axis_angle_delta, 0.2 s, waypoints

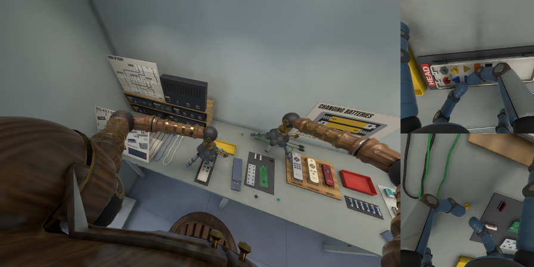R 740 -257 39, 0 1 -100, -90 44 0, 17, tips 0 -19 163, 144 0 159, 0 18 163, -146 0 158. L 513 126 26, 0 1 -100, -77 -64 -1, 7, tips 0 13 163, 136 0 165, 0 -13 163, -135 0 167. Base. Head 20 52. Camera 109 25 838, 58 21 -79, 34 -94 0

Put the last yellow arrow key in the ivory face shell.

right gripper: 1.7; thumb: 0.0 0.0 0.0; index: 0.2 0.0 -0.1; middle: 0.0 0.0 0.0; ring: 0.0 0.0 0.0
left thumb: 0.0 -0.1 0.0; index: 0.9 0.0 -0.7; middle: 0.0 0.0 0.0; ring: -0.5 0.0 -0.5
base: 0.0 0.0 0.0
head: -0.1 0.0
